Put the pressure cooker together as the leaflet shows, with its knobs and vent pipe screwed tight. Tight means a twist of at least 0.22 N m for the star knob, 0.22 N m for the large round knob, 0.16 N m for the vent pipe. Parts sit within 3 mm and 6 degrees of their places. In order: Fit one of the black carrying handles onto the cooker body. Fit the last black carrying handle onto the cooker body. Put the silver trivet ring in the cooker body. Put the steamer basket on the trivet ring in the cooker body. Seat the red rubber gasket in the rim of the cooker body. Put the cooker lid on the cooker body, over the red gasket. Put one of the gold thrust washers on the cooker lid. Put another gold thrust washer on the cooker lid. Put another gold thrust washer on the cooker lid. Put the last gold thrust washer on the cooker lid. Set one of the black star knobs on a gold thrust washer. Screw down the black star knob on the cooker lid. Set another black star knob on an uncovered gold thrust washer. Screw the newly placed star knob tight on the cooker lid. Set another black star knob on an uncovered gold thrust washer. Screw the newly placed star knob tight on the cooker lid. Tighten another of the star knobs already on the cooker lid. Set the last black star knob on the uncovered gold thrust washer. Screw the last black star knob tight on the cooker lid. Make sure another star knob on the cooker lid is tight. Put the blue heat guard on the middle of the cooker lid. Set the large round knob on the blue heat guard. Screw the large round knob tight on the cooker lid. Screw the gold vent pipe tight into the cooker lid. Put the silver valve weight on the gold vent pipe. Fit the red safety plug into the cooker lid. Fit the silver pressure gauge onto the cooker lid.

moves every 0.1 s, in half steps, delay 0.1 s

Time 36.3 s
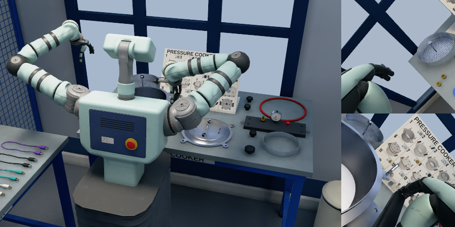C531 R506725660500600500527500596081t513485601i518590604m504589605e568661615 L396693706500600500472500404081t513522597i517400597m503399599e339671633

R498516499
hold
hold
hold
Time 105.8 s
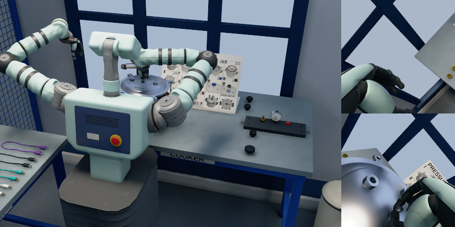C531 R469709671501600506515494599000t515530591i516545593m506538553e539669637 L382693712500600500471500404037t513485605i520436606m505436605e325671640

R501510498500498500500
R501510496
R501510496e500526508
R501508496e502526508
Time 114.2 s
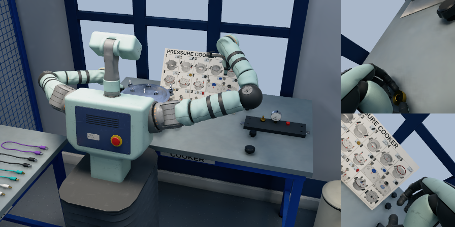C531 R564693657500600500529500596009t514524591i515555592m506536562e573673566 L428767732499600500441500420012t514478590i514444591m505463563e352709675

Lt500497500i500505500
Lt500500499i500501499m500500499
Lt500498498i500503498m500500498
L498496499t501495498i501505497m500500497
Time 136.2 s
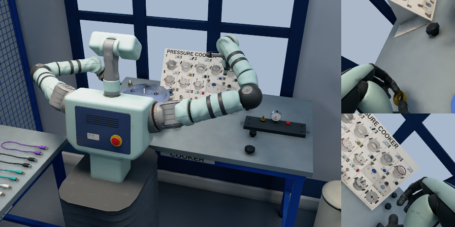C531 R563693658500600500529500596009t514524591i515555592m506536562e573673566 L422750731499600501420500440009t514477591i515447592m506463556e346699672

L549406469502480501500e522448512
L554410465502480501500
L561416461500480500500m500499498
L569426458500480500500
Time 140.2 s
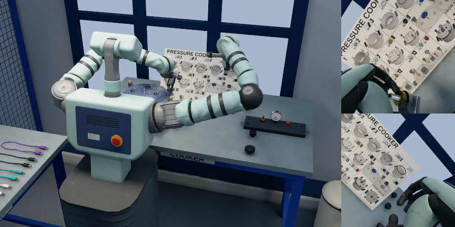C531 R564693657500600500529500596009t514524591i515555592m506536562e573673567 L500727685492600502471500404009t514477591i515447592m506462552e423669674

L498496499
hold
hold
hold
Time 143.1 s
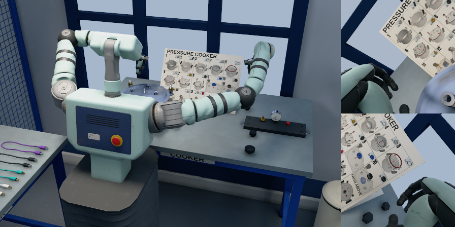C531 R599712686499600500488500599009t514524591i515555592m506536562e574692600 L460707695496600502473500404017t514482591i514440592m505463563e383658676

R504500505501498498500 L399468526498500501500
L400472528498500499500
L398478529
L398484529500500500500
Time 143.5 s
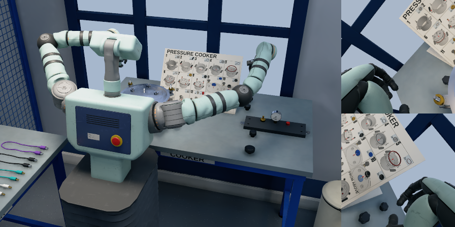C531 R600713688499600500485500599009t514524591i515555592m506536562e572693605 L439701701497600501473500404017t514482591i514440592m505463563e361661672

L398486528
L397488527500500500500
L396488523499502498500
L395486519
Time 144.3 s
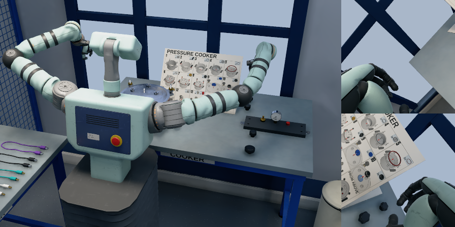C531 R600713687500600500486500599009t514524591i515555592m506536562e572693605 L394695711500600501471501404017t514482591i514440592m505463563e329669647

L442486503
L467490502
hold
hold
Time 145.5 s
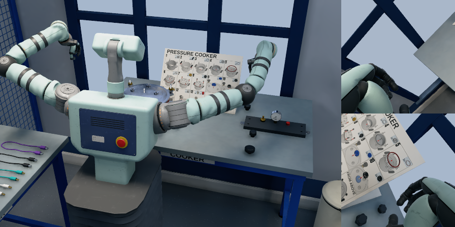C531 R601713691500600500481500598009t514524591i515555592m506536562e577693606 L383693704500600500476500403017t514482591i514440592m505463563e328670631

B487453537
B485447542
B484442546
B484438549
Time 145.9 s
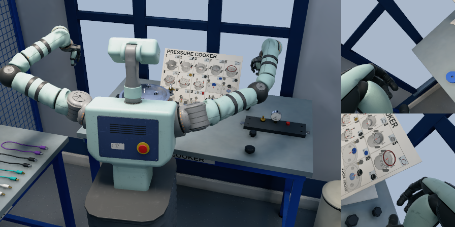C531 R606713697500600500469500595009t514524591i515555592m506536562e590693611 L387693685500600500488500401017t514482591i514440592m505463563e340670608

B483435551
B483434552
B483434552
B483435551
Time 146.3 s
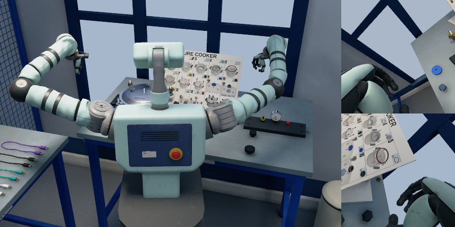C531 R611713707500600500455500589009t514524591i515555592m506536562e608693619 L397693661500600501504501400017t514482591i514440592m505463563e362670577

L498498500 B483436550
B484439548
B485443545
B486449541
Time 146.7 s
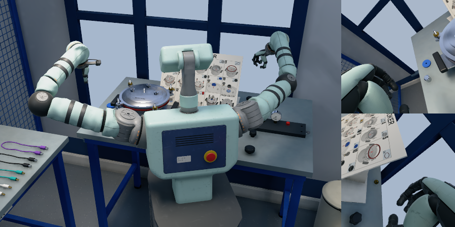C531 R614713718500600500442500581009t514524591i515555592m506536562e624693630 L409693639500600501519501402017t514482591i514440592m505463563e387670551

B488455536
B490462530
B491469524
B493478518
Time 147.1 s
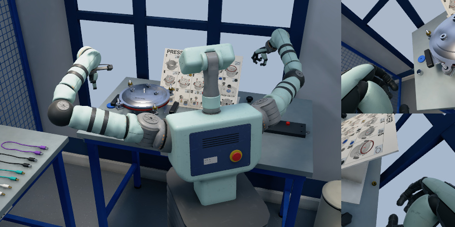C531 R615713725499600500434500575009t514524591i515555592m506536562e635693640 L420693626500600500529500404017t514482591i514440592m505463563e408670535

B496486511
hold
hold
hold
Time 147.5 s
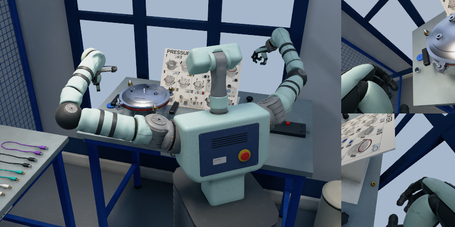C531 R615713727500600500431500573009t514524591i515555592m506536562e638693644 L423693623500600500531500405017t514482591i514440592m505463563e416670530

hold
hold
hold
hold
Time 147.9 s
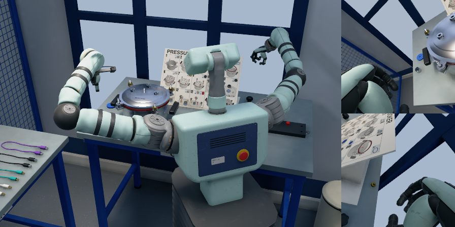C531 R614713727500600500431500573009t514524591i515555592m506536562e638693643 L422693623500600500531500405017t514482591i514440592m505463563e416670530

hold
hold
R499512496
R499526496
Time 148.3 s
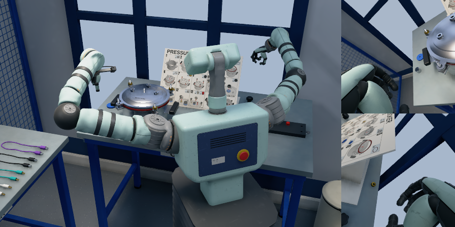C531 R614713727500600500432500573009t514524591i515555592m506536562e638693643 L422693623500600500531500405017t514482591i514440592m505463563e416670530

R501530496
R499528497
R499516497
hold
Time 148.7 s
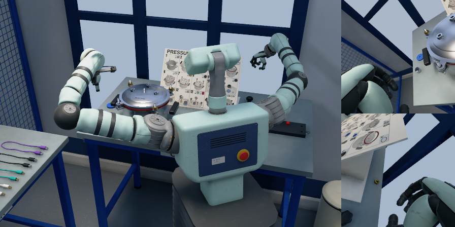C531 R614720727500600500432500573009t514524591i515555592m506536562e640697642 L422693623500600500531500405017t514482591i514440592m505463563e416670530

hold
R501496496
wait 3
R501498498
hold
R501496498
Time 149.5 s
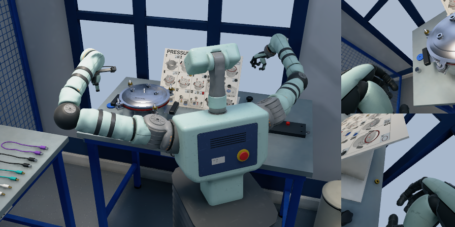C531 R614721727500600500432500573009t514524591i515555592m506536562e640697642 L422693623500600500531500405017t514482591i514440592m505463563e416670530

hold
hold
R501504498e494512506 L501504498
R501520498e492536510 L500518500e494524511
R498532499498500499500e494554513 L499530502e494542513
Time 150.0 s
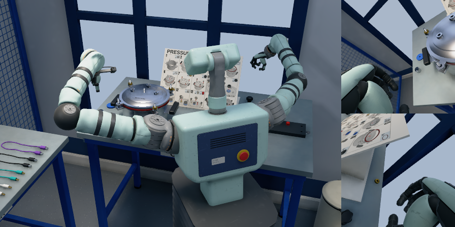C531 R614722727500600500432500573009t514524591i515555592m506536562e640698642 L422694623500600501531501405017t514482591i514440592m505463563e416671530

R498530499e496554513 L498532499e495544509
R501514498e499540508 L499516496e499528504
R502496494502500501500e499516502 L503498492e499510502
R503490492e497502501 Le499500504
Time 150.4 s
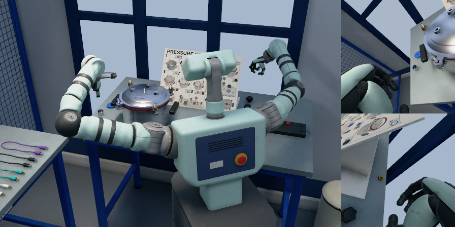C531 R614728728500600499432501573009t514524591i515555592m506536562e640709644 L422700623500600500531500405017t514482591i514440592m505463563e415679531

Re493500502
hold
hold
R506502483t500495500i499505500
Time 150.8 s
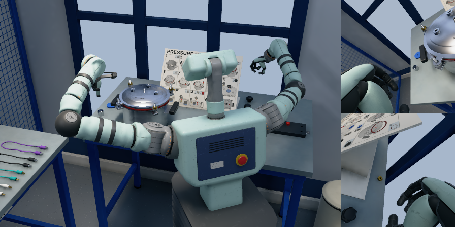C531 R614727727500600500431500573009t514524591i515555592m506536562e640709644 L422699622500600501531501405017t514482591i514440592m505463563e415678530

R513500460500502500500t500493500i499507500
R525496430502506501500t499494500
R533494406502508501500
R536494398500510500500
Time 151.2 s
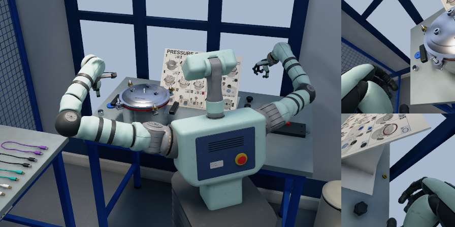C531 R618727716500600501434499575019t514518591i514562592m506536562e650709636 L422700623500600500531500405017t514482591i514440592m505463563e415678530

R533494399497510501500e567462404
R526502403496506501500e551494416
R525512405496506501500e539540426
R530516402497508501500e533560425
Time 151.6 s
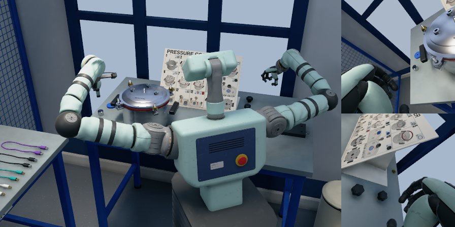C531 R625728695501600501439499579020t513517591i514562592m506536562e665705615 L422700622500600500531500405017t514482591i514440592m505463563e415679531

R536514398498508499500e529556417
R531510411496508499500e520540433
R521504437496506499500e511526453
R511500466e504514476
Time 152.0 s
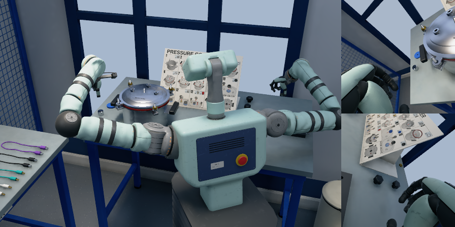C531 R631731676500600501444499583020t513517591i514562592m506536562e671718598 L422700622500600500531500405017t514482591i514440592m505463563e415678531

R504498487
hold
hold
hold
B498500506
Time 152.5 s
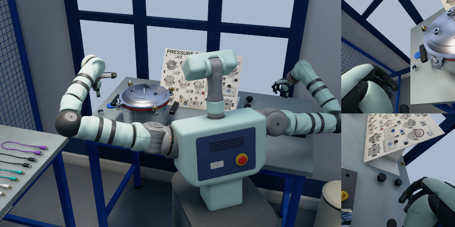C531 R632731673501600500445500583020t513517591i514562592m506536562e672719595 L422700623500600500531500405017t514482591i514440592m505463563e415678531

B493499521
B488497538
B484496548
B484497548
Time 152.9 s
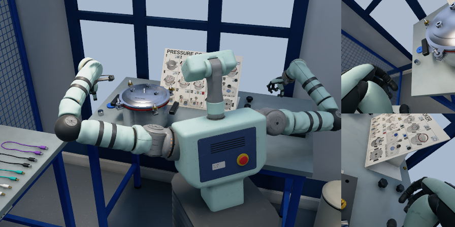C531 R625731676501600500439501580020t513517591i514562592m506536562e670719600 L419700613500600500537500407017t514482591i514440592m505463563e418678520

B487497539
B493498523
B502496508
B513488501
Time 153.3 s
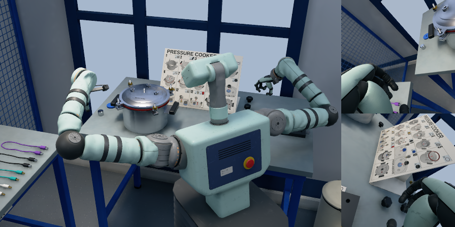C531 R613731678501600500431500572020t513517591i514562592m506536562e665719609 L415699591500600501548501412017t514482591i514440592m505463563e424678501

B524477499
B532469499
B536466500
B533468500
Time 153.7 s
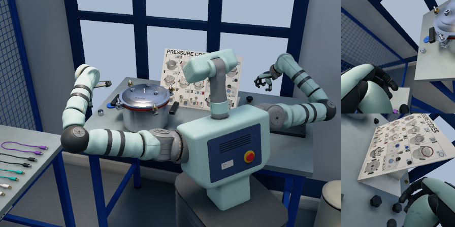C531 R615730691501600501431500572020t513517591i514562592m506536562e669719622 L417700604500600501548501412017t514482591i514440592m505463563e427678513

B526475500
B515486500
hold
hold
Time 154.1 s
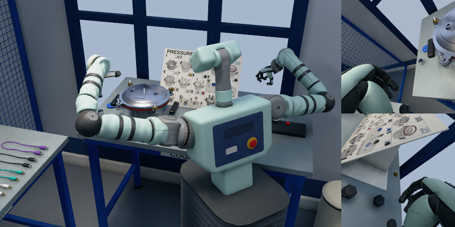C531 R620732708500600499431501572020t513517591i514562592m506536562e673719636 L423700621499600500548500412017t514482591i514440592m505463563e432678527

hold
hold
hold
hold
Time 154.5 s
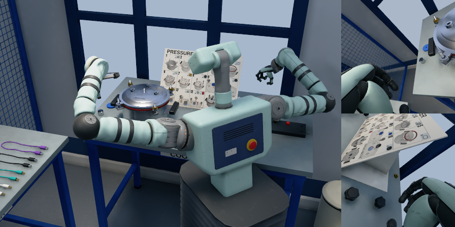C531 R620731706501600500431500572020t513517591i514562592m506536562e673719636 L422700618500600501548501412017t514482591i514440592m505463563e432678528

hold
hold
hold
hold
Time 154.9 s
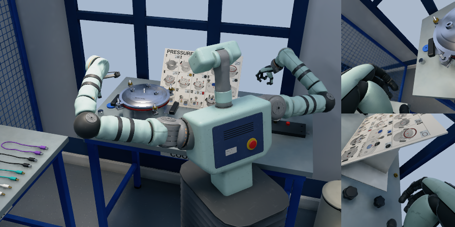C531 R620731707501600500431500572020t513517591i514562592m506536562e673719636 L422700619500600500548500412017t514482591i514440592m505463563e432678528

R502512501
R502524501
R503528499
R502526496499502502500
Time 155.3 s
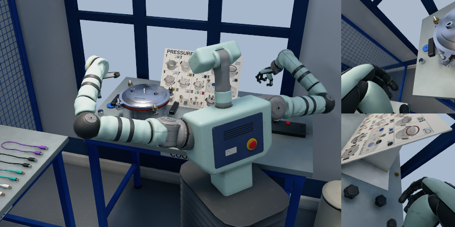C531 R620734707501600500431500572020t513517591i514562592m506536562e673721636 L422700620500600500548500412017t514482591i514440592m505463563e432678528

R501514498
R501504498500500500500
hold
hold
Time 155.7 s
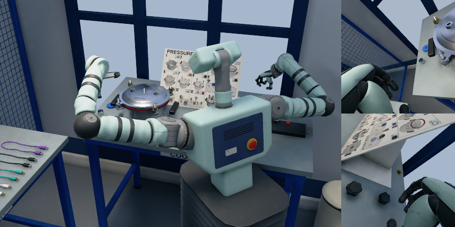C531 R620738707500600500431500573020t513517591i514562592m506536562e673724635 L422700619500600500548500412017t514482591i514440592m505463563e432678528

R488500509500496500500
R474504522500492500500
R455510541502486501500
R438516560502480501500e465490570
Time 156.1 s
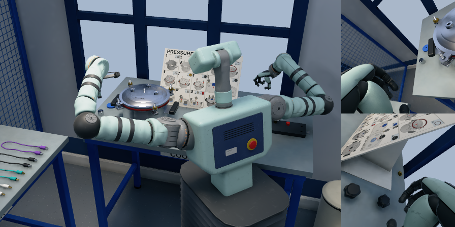C531 R617739709500600499429501570020t513517591i514562592m506536562e671723638 L422700619500600500548500412017t514482591i514440592m505463563e432678528

R429520568502476501500e452494581
R426520569502476501500e443502580
R428518570502476501500e428518582
R426520569504476502500e416530580
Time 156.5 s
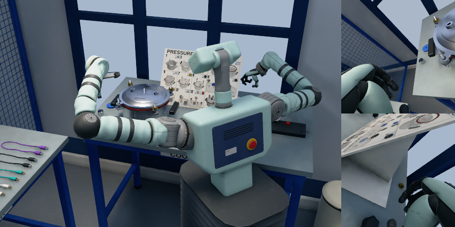C531 R603744724500600499418501557020t513517591i514562592m506536562e661721655 L422700620500600500548500412017t514482591i514440592m505463563e432678528

R423520570504476502500e404532576
R423520570504476500500
R424518568504476500500
R429516564504478502500
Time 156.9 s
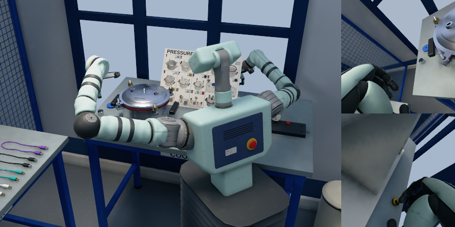C531 R587749740500600499409500541020t513517591i514562592m506536562e641726671 L422700619500600500548500412017t514482591i514440592m505463563e432678528

R446512546502484501500
R464506528503490499500
R483502514504494500500
hold
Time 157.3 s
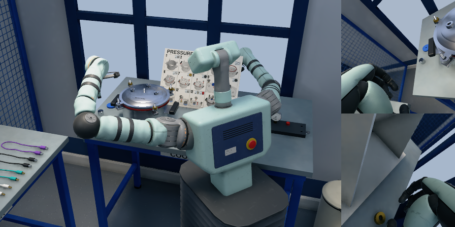C531 R575753751500600499404500529020t513517591i514562592m506536562e622725681 L422700620500600500548500412017t514482591i514440592m505463563e432678527

hold
hold
R499514497
R500532496498500499500
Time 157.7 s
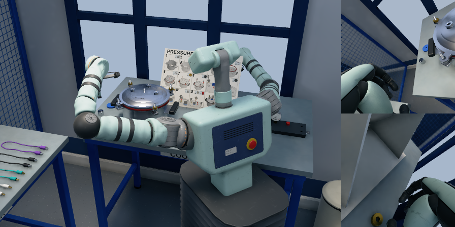C531 R574753752500600501404499528020t513517591i514562592m506536562e621725681 L422700619500600500548500412017t514482591i514440592m505463563e432678527

R502544496
R501550498
R501538498
R502524496t501503500i500497500
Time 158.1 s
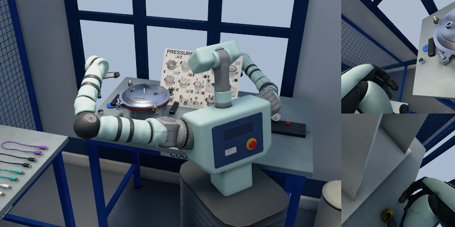C531 R574763752500600500404500528020t513517591i514562592m506536562e620729680 L422700619500600500548500412017t514482591i514440592m505463563e432678527

R502512496t501505500i500495500
R501502498
Ri501495500
Rt500502500i501495500
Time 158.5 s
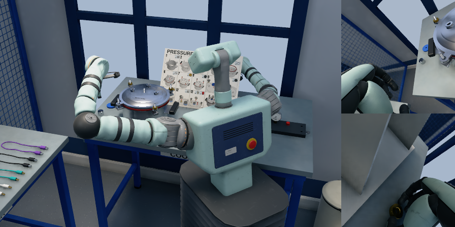C531 R574767752500600500404500528014t514521591i514558592m506536562e620731679 L422700619500600500548500412017t514482591i514440592m505463563e432678527

Ri501495500
Rt500502500i500497500
Rt500500499i500499499
Rt500503498i500497498m500500498
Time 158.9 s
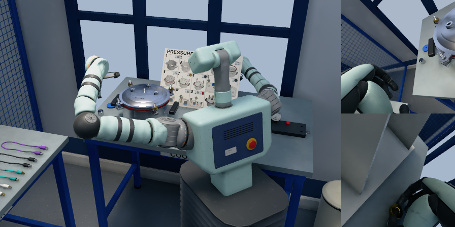C531 R574767752500600500404500528010t514522591i515554592m506536562e620731679 L422700619500600500548500412017t514482591i514440592m505463563e432678527

R502494496t501505498i501495497m500500497
R500480496
R499464497t500505499i501493498m500500497
R502448496t500505498
